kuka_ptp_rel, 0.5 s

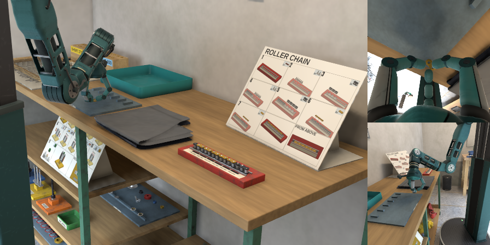R joints -7 14 107 36 -99 129, 459 112 44, 0 0 -100, -32 -95 0, 16, tips 0 -16 136, 14 8 136, -14 8 136. Torso joints 695. Base. Camera -835 -966 551, 83 45 -33, 49 -87 3

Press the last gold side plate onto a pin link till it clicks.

PTP_REL {A1 -3.63, A2 -2.21, A3 1.01, A4 -10.96, A5 10.67, A6 16.14}
GRIP(0.6)
